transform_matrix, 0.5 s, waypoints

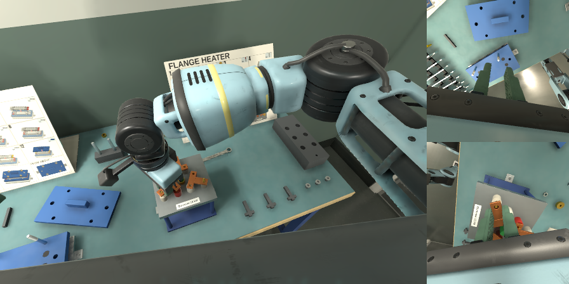R 359 81 171, 0 0 -100, 73 68 0, 17. L 339 398 251, 0 0 -100, -53 -85 0, 25. Base. Head -7 50. Camera 121 -9 613, 63 -8 -77, -12 -99 0
right matrix: -0.679 0.734 -0.005 0.359 0.734 0.679 -0.001 0.081 0.002 -0.004 -1.000 0.171; gripper: 0.017
left matrix: 0.849 -0.528 0.001 0.339 -0.528 -0.849 -0.003 0.398 0.002 0.002 -1.000 0.251; gripper: 0.025
base: 0.000 0.000 0.000
head: -0.121 0.879

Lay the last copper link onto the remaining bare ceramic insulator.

right matrix: -0.679 0.735 -0.004 0.359 0.735 0.679 -0.001 0.081 0.002 -0.003 -1.000 0.159; gripper: 0.000
